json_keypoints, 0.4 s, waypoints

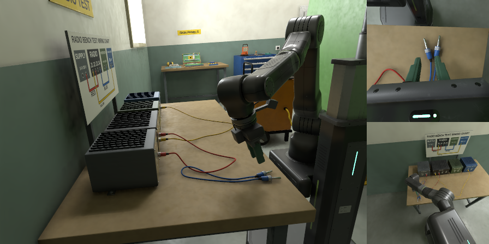R -262 374 75, 5 -34 -94, -99 -11 -1, 28. Base. Camera -857 632 414, 94 -6 -33, -9 -99 -6
{"arm": {"points": [-268.0, 415.4, 188.0, -238.7, 377.2, 75.5, -286.1, 371.8, 75.2]}, "base": [0.0, 0.0, 0.000]}

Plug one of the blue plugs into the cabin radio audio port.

{"arm": {"points": [-267.6, 410.6, 187.2, -236.4, 373.8, 74.5, -286.6, 366.8, 74.3]}, "base": [0.1, 0.2, 0.000]}
